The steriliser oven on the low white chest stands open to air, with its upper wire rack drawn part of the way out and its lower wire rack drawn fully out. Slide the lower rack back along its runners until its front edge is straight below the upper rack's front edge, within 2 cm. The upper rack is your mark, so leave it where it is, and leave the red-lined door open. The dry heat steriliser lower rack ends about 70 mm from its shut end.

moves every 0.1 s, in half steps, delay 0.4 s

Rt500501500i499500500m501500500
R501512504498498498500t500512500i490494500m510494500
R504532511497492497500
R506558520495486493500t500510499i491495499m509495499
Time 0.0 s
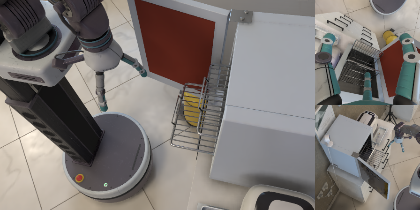C559 R458618336500600500526500597119t500431623i559534623m441534623e417532366

R510580527491482488500t500507499i491495499m509495499
R515592532488480483500t500506500i490494500m510494500
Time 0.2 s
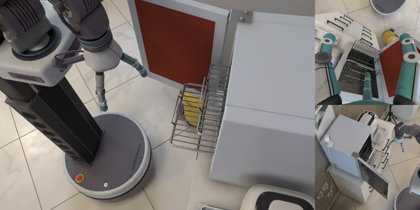C559 R458619336501600499526501597117t500435624i556533624m444533624e418532366

R517596533486480480500t500505500i489494500m511494500
R517596533486478478500t500505500i489494500m511494500
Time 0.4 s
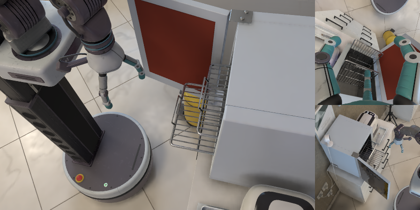C559 R459625339503600498521502598100t500443623i549528623m451528623e419533365

R517594533485478476500t500507500i490494500m510494500
R521594532485480474500t500508500i490494500m510494500
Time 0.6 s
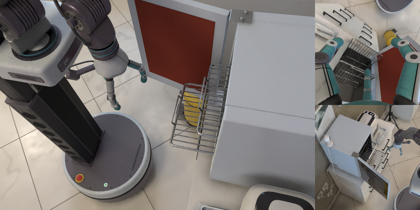C559 R461636342510599494513505599089t500447623i544525623m456525623e424534365

R524594530486480472500t500509500i490494500m510494500
R528594529484478472500t500509500i490494500m510494500
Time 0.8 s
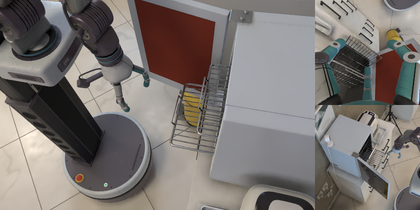C559 R463646345518598490506509599077t500450623i537521623m463521623e430538363

R533594526484478470500t500511500i489494500m511494500
R536586521484482470500t500512500i489494500m511494500
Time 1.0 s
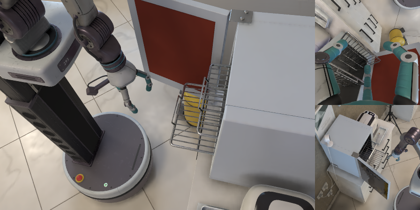C559 R466657349528595487499514599065t500455623i532518623m468518623e440546361

R538574513486484472500t500512500i493496500m507496500
R537558507488486479500t500512500i495497500m505497500
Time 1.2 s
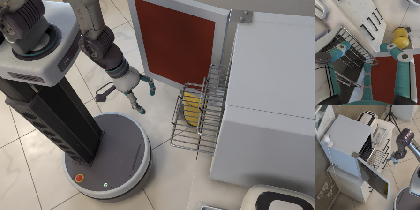C559 R469667352538591484493520598052t500461623i526515623m474515623e451557359

R533540499489490483500t500512500i497498500m503498500
R521520497492494488500t500503499i494496498m506496498
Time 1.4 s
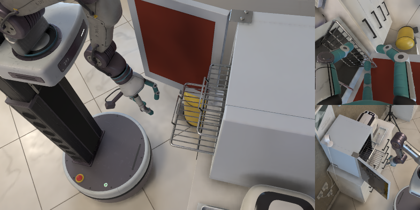C559 R473677354549585482488527596038t500468623i520511623m480511623e459572359

R509506498t500510495i484491491m516491491
Rt500504499i495497498m505497498
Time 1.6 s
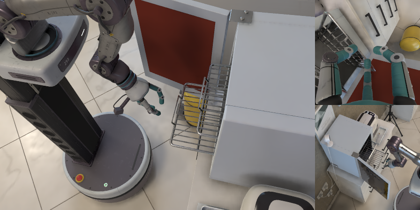C559 R477683355557580481485532593028t500475623i516509623m484509623e463583359

R498500500t500510497i491495495m509495495
Rt500499503i508505504m492505504
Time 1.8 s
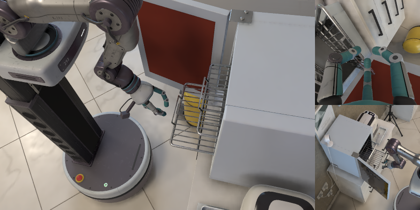C559 R480686355561577480485536592021t500481623i514508623m486508623e464587359

R505502497
R516502493502502498500
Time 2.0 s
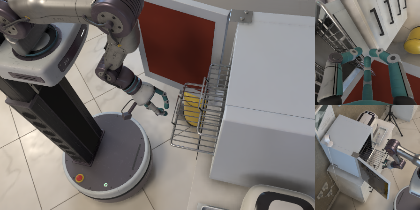C559 R480686355561577480484536592005t500485620i506503619m494503619e464588360

R527504490t500498501
R536504488
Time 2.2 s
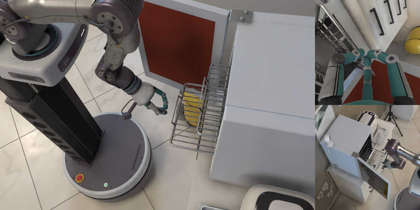C559 R480686355561577480485536592004t500488621i506503619m494504619e464588360

R542502487
R546498486
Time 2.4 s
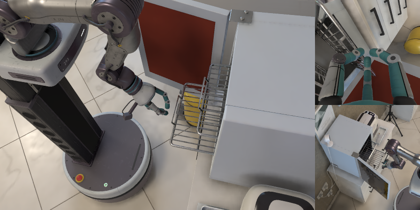C559 R482686354561577480485536592015t500485623i512507622m488507622e464588360

R551498485
R551498485
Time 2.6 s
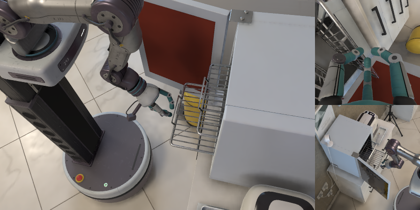C559 R486687353561576480486535592017t500484623i513508623m487508623e464587360

R546500486m499501501
R540500487
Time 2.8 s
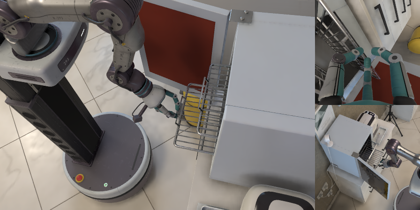C559 R491687352561576481485535592018t500484623i514508623m487508623e464586360

R529498488
R520498492
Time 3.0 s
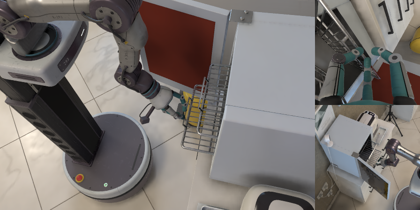C559 R497687351561577481485535592018t500484623i514508623m487508623e464585360

R512498494
hold
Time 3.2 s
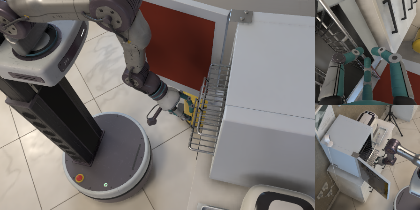C559 R502687349561577481485535593018t500484623i514508623m486508623e464585360

hold
hold
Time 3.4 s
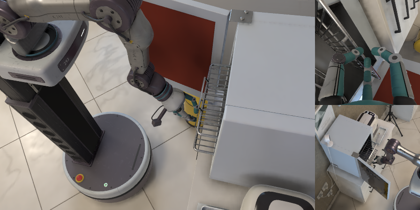C559 R504687349561577481485535592018t500484623i514508623m486508623e464585360

Rm499501500
hold
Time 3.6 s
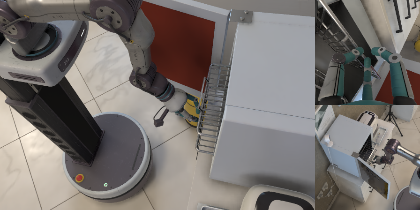C559 R505687348562576481485535592018t500484623i514508623m486508623e464585360

hold
R497500497
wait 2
R494498501t500499500i501501500
R474498506t500487500i512507501m488507500
R450498511t500476500i522513501m479512500
R429496516t500470501i530517500m471517500
R417490520t500463499i533519499m467519499
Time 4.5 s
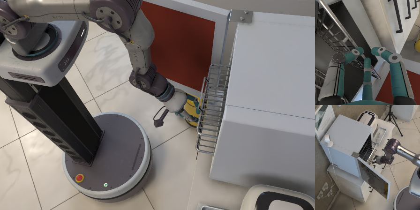C559 R505687348561576481485535592019t500484623i514508623m485508623e464585360

R415486520t500469499i525515499m475514500
R424482519i517510499m483510499
